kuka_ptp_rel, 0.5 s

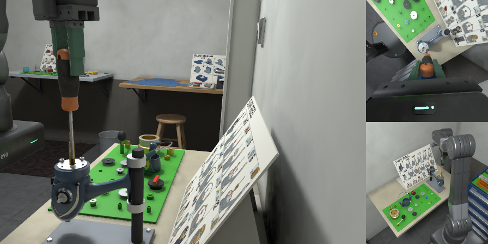R joints 27 30 73 2 76 -88, 487 -288 327, 2 2 -100, 87 -50 1, 31. Torso joints 471. Base. Camera 747 -768 373, -13 96 -25, 99 15 5

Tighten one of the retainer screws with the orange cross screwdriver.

PTP_REL {A1 -0.27, A2 -0.67, A3 1.29, A4 -1.35, A5 -2.38, A6 62.40}
GRIP(0.6)
